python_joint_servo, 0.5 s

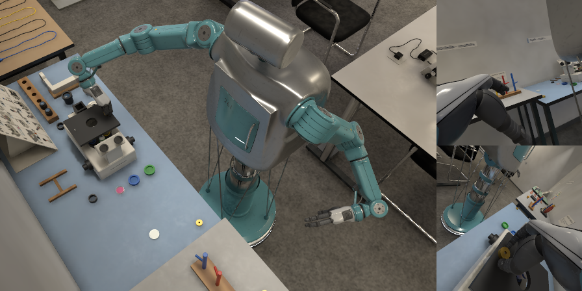R joints 43 57 -41 52 103 -92 -112, 403 -475 179, 0 0 -100, -7 100 0, 16, tips 14 26 124, 15 69 126, 6 45 69. L joints -46 4 59 82 124 -94 -88, 45 399 150, 46 -58 -67, -83 -1 -55, 96, tips 15 12 123, 21 -106 124, 4 -106 125. Torso joints 421. Base. Camera 735 543 1471, -39 -39 -84, -77 64 6
right.servo_j([0.757, 1.002, -0.711, 0.901, 1.798, -1.603, -1.949])
right.gripper.move(0.016)
right.move_thumb(0.014, 0.026, 0.124)
right.move_index(0.015, 0.069, 0.126)
right.move_middle(0.006, 0.045, 0.069)
left.servo_j([-0.809, 0.070, 1.030, 1.431, 2.156, -1.636, -1.530])
left.gripper.move(0.096)
left.move_thumb(0.015, 0.012, 0.123)
left.move_index(0.021, -0.106, 0.124)
left.move_middle(0.004, -0.106, 0.125)
torso.move(0.421)
base.move(0.000, 0.000, 0.000)

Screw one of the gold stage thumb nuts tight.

right.servo_j([0.756, 1.003, -0.711, 0.903, 1.798, -1.602, -1.948])
right.gripper.move(0.003)
right.move_thumb(-0.001, 0.035, 0.124)
right.move_index(0.030, 0.059, 0.125)
